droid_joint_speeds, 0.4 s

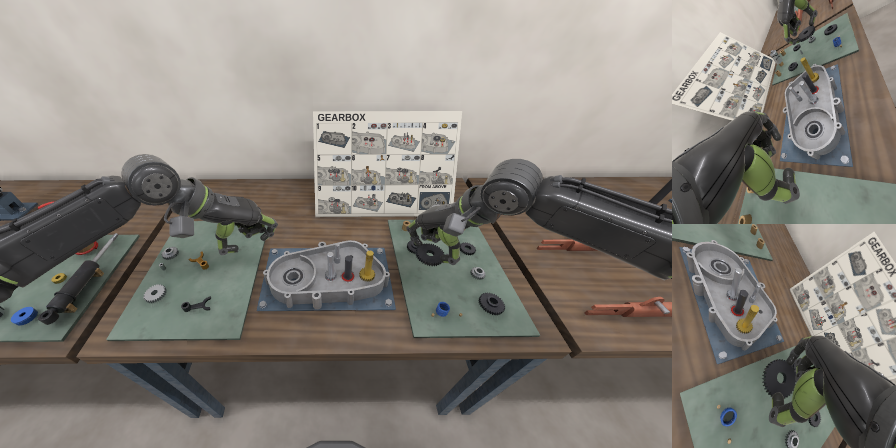R joints 82 57 -83 108 78 -65 16, 481 -203 104, -11 -10 -99, 79 59 -15, 31, tips 16 16 110, 15 78 111, 6 45 63, -10 43 56, -22 42 51. L joints 70 55 -66 104 90 -64 -16, 488 180 120, 0 0 -100, -51 86 0, 29, tips 16 -16 107, 16 -77 108, 6 -43 74, -10 -40 66, -21 -39 59. Torso joints 337. Base. Head 0 43. Camera 105 0 543, 73 0 -68, 0 -100 0

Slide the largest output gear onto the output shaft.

[0.13, -0.22, -0.02, 0.07, -0.19, -0.20, 0.64, 0.83, 0.000, 0.000, 0.000, 0.000, 0.000, 0.000, 0.000, 0.000, 0.000, 0.000, 0.000, 0.000, 0.000, 0.000, 0.000, -0.01, 0.00, -0.01, 0.00, -0.01, 0.01, -0.01, 0.69, 0.000, 0.000, 0.000, 0.000, 0.000, 0.000, 0.000, 0.000, 0.000, 0.000, 0.000, 0.000, 0.000, 0.000, 0.000, 0.007, 0.000, 0.000, 0.000, 0.00, 0.00]
